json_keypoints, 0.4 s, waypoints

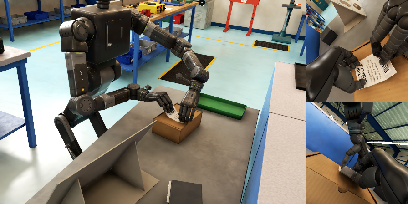R 420 9 109, 79 1 -61, 61 0 79, 0, tips 16 40 124, 22 51 126, 3 51 125, -12 44 120, -28 49 110. L 499 4 94, 0 -2 -100, -7 100 -2, 36, tips 15 -21 124, 21 -72 125, 4 -72 125, -12 -73 121, -27 -75 109. Base. Camera 931 -1112 776, -43 78 -46, 85 52 8
{"right": {"points": [324.5, 8.1, 182.0, 413.5, 8.8, 100.8, 425.7, 8.8, 116.7], "thumb": [15.7, 40.3, 123.6], "index": [22.4, 51.0, 125.6], "middle": [3.0, 50.9, 124.9], "ring": [-12.1, 43.9, 120.3], "little": [-27.8, 48.5, 109.6]}, "left": {"points": [499.3, 5.7, 214.0, 497.4, 31.8, 93.5, 501.4, -24.1, 94.4], "thumb": [15.2, -21.1, 124.0], "index": [20.9, -72.2, 125.2], "middle": [4.0, -72.2, 125.1], "ring": [-12.5, -72.9, 121.5], "little": [-27.3, -74.7, 109.1]}, "base": [0.0, 0.0, 0.000]}

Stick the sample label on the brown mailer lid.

{"right": {"points": [324.7, 9.6, 182.2, 412.5, 8.9, 99.6, 426.7, 8.7, 117.9], "thumb": [15.3, 35.1, 123.5], "index": [20.3, 57.1, 125.7], "middle": [2.6, 56.6, 125.0], "ring": [-12.1, 50.3, 120.2], "little": [-27.7, 53.8, 109.5]}, "left": {"points": [499.1, 5.9, 207.9, 497.5, 31.3, 87.5, 501.4, -23.6, 88.5], "thumb": [14.5, -21.9, 124.1], "index": [20.9, -72.3, 125.2], "middle": [4.1, -71.7, 125.1], "ring": [-12.4, -72.5, 121.4], "little": [-27.2, -74.2, 109.2]}, "base": [0.0, 0.6, 0.000]}
